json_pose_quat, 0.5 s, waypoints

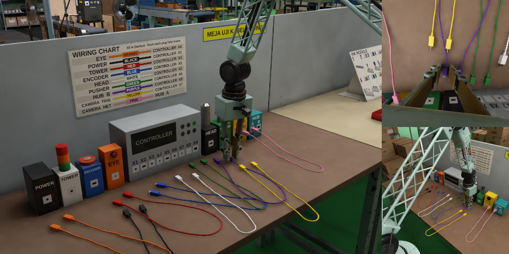R 98 -753 884, -1 -5 -100, 98 -20 0, 27. Base. Camera 1041 233 1540, -56 -74 -37, -79 61 -2
{"arm": {"position": [0.098, -0.753, 0.884], "rotation": [0.014, 0.773, 0.634, -0.020], "gripper": 0.027}, "base": [0.000, 0.000, 0.000]}

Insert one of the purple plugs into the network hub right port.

{"arm": {"position": [0.098, -0.752, 0.879], "rotation": [0.016, 0.773, 0.634, -0.021], "gripper": 0.000}}
